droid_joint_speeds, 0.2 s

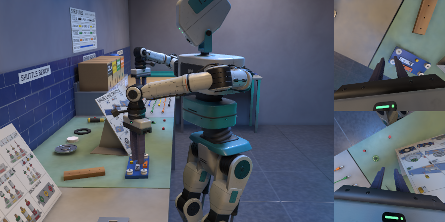R joints 90 114 -70 135 -75 104 88, 215 -433 186, 0 2 -100, 91 42 0, 35. L joints 102 37 -110 84 -79 78 -128, 530 225 89, 0 0 -100, 14 -99 0, 34. Torso joints 386. Base. Camera 980 1285 565, -46 -85 -24, -88 48 -1

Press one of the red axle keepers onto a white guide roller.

[-0.21, 0.36, -0.57, -0.34, -0.51, -0.56, -0.74, 0.73, 0.00, 0.00, 0.00, 0.00, 0.00, 0.00, 0.00, 0.73, -0.001, 0.000, 0.000, 0.00]
